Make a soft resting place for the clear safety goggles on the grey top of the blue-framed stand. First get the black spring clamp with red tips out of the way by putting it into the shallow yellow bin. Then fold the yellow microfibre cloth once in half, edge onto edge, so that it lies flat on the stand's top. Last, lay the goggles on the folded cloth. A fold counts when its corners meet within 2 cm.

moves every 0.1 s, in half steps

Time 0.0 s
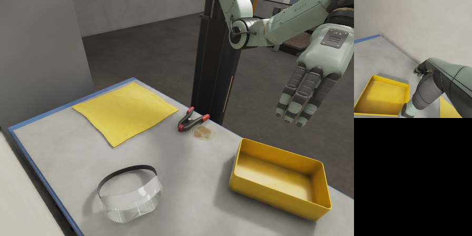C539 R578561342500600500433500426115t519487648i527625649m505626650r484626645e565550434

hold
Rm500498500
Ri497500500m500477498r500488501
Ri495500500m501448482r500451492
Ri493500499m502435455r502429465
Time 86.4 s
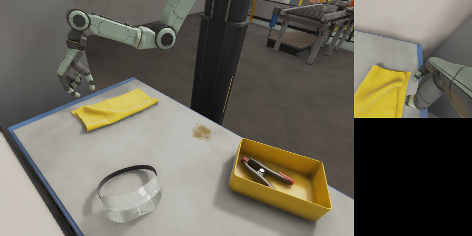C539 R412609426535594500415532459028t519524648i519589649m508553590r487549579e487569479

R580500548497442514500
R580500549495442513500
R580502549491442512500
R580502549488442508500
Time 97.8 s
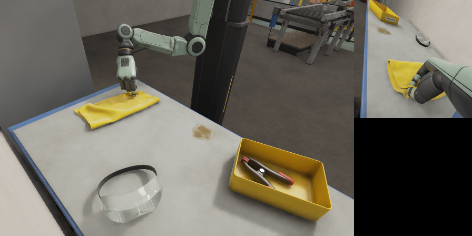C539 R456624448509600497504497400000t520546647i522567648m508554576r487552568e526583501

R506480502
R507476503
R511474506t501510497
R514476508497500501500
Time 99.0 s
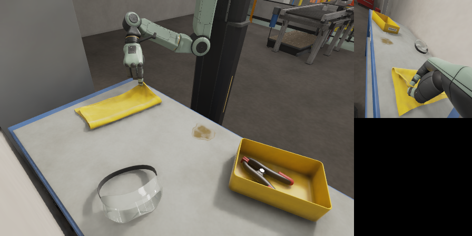C539 R464612452509599492504492400000t520546647i522567649m508554576r487552568e533583503

hold
Rt501511497
Ri502490496
hold
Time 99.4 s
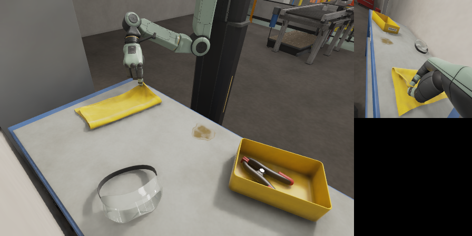C539 R464612452509599492504492400000t520547647i522567649m508554576r487552568e533583503

Ri502489496
hold
hold
R496502511497500501500
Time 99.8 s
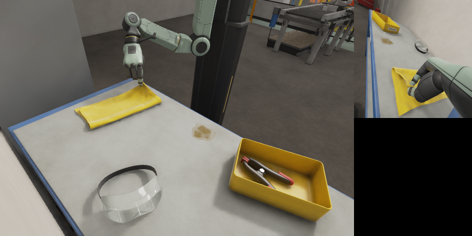C539 R464612452509599492504492400000t520547647i522567649m508554576r487552568e532583503

R492502521496500500500
R493504525494502500500
R493504525494500500500
R493508523496500500500
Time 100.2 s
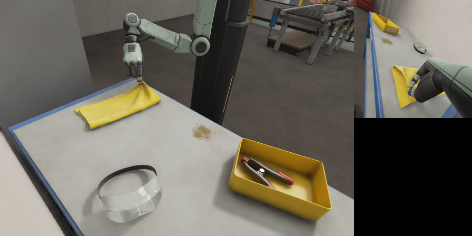C539 R462613458509599487504487401000t520547647i522567649m508554576r487552568e533584503

R492512521496500499500
R494516517496500499500
R494518515496500500500
R498522512
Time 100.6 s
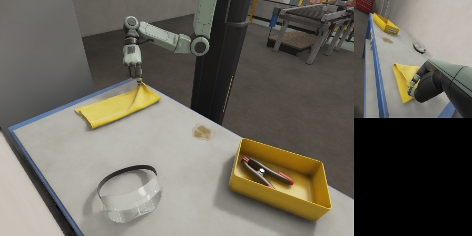C539 R460617461509598483503483401000t520547647i522567649m508554576r487552568e533584504

R498522510
R499522508500500500500
R500520506
R499512502
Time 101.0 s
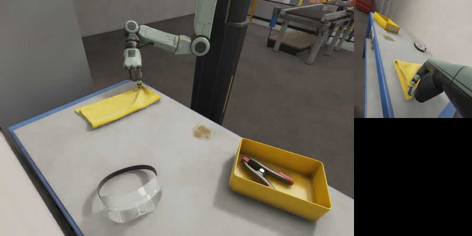C539 R460622463510598483503483402000t520547647i522567649m508554576r487552568e534584504

R500504500
hold
hold
hold
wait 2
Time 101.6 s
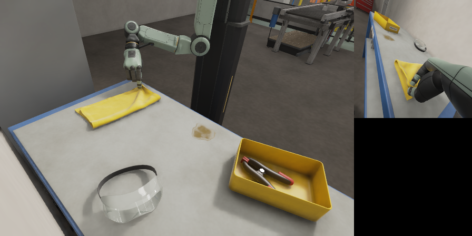C539 R460622463509598483503483402000t520547647i522567649m508554576r487552568e534584504

hold
hold
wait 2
Rt501506498i501493498m500500502r500499502
Rt500496500i499502500m500499509r500498506
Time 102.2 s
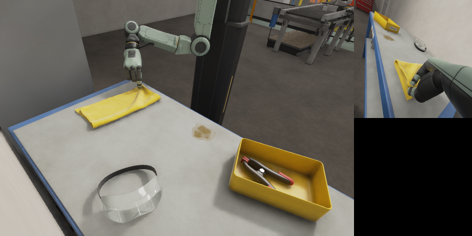C539 R460622463509598483503483402000t520547647i522567649m508554576r487552568e534584504

Rt499489501i498509501m500499507r500497511
Rt499487501i498511501m500499510
Rr500499506
Rt500496500m500499505
